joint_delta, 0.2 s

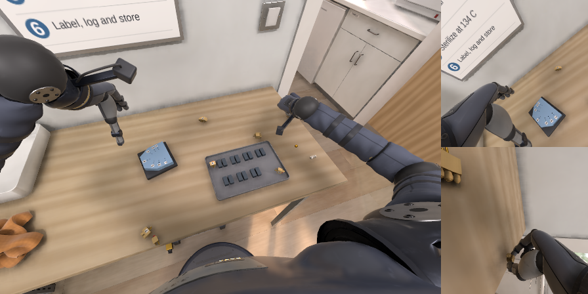R joints 24 58 -32 101 18 -60 7, 579 -452 26, 19 -60 -78, 95 30 0, 2, tips 15 34 124, 16 60 126, 6 44 72, -10 40 63, -21 39 57. L joints 68 36 -46 128 53 -115 65, 471 140 241, 0 0 -100, -100 0 0, 96, tips 15 12 123, 21 -106 124, 4 -106 125, -13 -107 122, -28 -104 102. Torso joints 731. Base. Camera 121 -19 552, 56 -15 -81, -26 -97 0

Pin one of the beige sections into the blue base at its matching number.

R511507505512516484492498t501505498i501495498m500500498r500500498l500501498
